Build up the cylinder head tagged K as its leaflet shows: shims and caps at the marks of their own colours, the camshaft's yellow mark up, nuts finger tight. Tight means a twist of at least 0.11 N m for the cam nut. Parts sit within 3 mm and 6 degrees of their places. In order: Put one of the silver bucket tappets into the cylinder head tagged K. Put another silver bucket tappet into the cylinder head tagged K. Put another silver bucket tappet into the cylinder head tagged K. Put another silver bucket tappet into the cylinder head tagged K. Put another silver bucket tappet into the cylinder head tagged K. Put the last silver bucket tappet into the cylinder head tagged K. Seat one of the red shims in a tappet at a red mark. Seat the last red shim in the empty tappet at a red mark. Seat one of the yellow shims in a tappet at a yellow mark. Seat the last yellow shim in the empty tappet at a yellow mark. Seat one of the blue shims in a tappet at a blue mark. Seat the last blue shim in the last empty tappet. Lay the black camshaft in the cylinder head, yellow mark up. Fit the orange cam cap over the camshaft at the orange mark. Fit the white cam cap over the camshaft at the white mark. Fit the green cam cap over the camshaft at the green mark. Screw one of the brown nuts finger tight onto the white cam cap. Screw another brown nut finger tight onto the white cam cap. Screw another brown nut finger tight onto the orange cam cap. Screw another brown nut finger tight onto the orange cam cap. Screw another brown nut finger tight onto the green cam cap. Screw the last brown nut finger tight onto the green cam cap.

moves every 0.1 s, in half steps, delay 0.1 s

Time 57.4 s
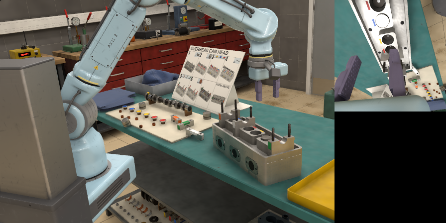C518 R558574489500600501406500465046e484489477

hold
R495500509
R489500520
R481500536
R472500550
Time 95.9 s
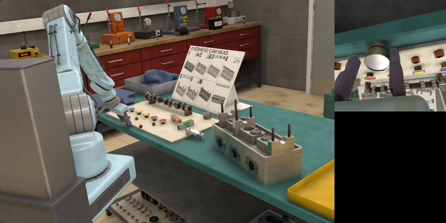C518 R437626614529593522439500579047e402511561

R500500500500500500460
R500500500500500500460
R500500500500500500460
R500500500
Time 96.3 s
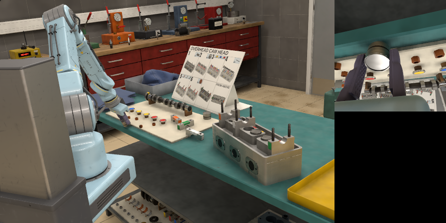C518 R437626614530593522439500579034e402511561

hold
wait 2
R498490499500498500500
R495478496500496500500
R492466494497492500500
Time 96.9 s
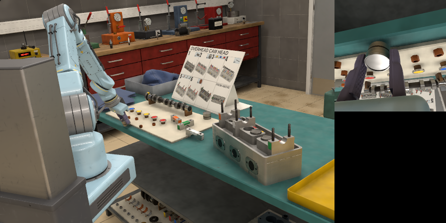C518 R436624613529593523438500579034e403509560

R494456492496490502500
R500442487496486502500
R507434479494484501500
R527438468493480502500
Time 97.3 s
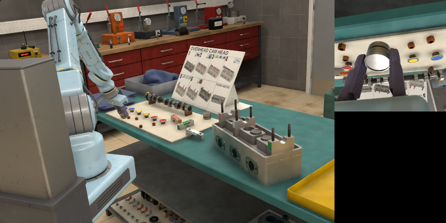C518 R436612610526594523431502572034e407499552

R550446455493478502500
R566458448493480502500
R571466445493480502500
R573472446493480502500
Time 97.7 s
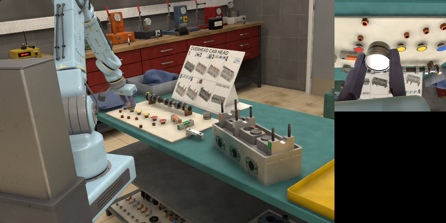C518 R449602600521595521420504560034e423489542

R570472446493482502500
R569472445494482501500
R573470443494480501500
R571472445493480502500
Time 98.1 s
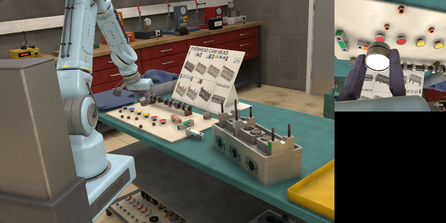C518 R464596588517596520412506547034e438483531

R573472446493482502500
R572472448495482503500
R572472448495482503500
R574472445493480502500
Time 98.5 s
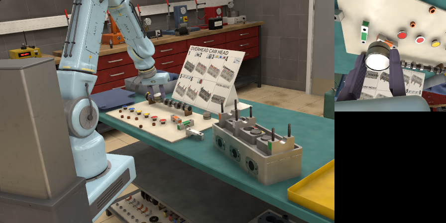C518 R480590576513598518406506534034e449480518

R571474445494480501500
R571474445494480501500
R571474442493482502500
R570478441493482502500e533500457
